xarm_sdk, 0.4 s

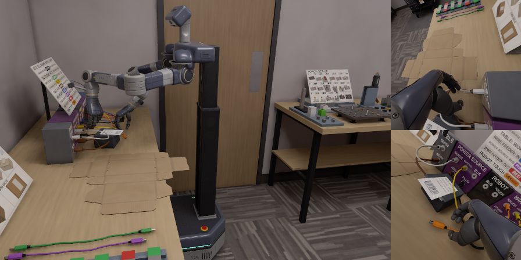R 404 -21 59, 5 8 -100, 97 24 7, 24, tips 14 27 125, 24 66 125, 7 66 125, -10 40 66, -21 39 60. L 565 241 178, 34 -19 -92, 45 -83 34, 24, tips 15 -27 124, 23 -66 126, 6 -66 125, -10 -40 66, -22 -39 60. Base. Camera 323 1688 667, -20 -92 -35, -98 20 2
right.set_servo_cartesian([403.9, -21.4, 59.3, 176.2, -4.1, 103.9])
right.set_gripper_position(214)
right.move_thumb(14.4, 27.0, 124.5)
right.move_index(24.2, 66.1, 125.2)
right.move_middle(6.6, 66.3, 125.0)
right.move_ring(-9.8, 39.8, 66.0)
right.move_little(-21.1, 38.7, 60.0)
left.set_servo_cartesian([564.6, 240.8, 178.3, 159.8, -11.4, 32.4])
left.set_gripper_position(212)
left.move_thumb(14.5, -27.2, 124.0)
left.move_index(23.2, -66.3, 125.8)
left.move_middle(6.3, -66.1, 125.5)
left.move_ring(-10.1, -39.8, 66.1)
left.move_little(-21.7, -38.7, 59.7)
base.move(0.0, 0.0, 0.0)

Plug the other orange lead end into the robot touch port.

right.set_servo_cartesian([402.8, -20.7, 57.0, 176.1, -4.0, 104.3])
right.set_gripper_position(217)
right.move_thumb(14.6, 26.7, 124.5)
right.move_index(24.7, 66.3, 125.2)
right.move_middle(7.1, 66.7, 125.0)
right.move_ring(-9.8, 39.8, 65.8)
right.move_little(-20.9, 38.6, 60.0)
left.set_servo_cartesian([564.6, 240.7, 178.3, 159.8, -11.4, 32.4])
left.set_gripper_position(211)
left.move_thumb(14.7, -27.3, 124.0)
left.move_index(23.2, -66.4, 125.8)
left.move_middle(7.0, -67.0, 125.4)
left.move_ring(-10.1, -39.9, 66.2)
left.move_little(-21.1, -39.2, 59.4)
base.move(0.0, 0.1, 0.0)
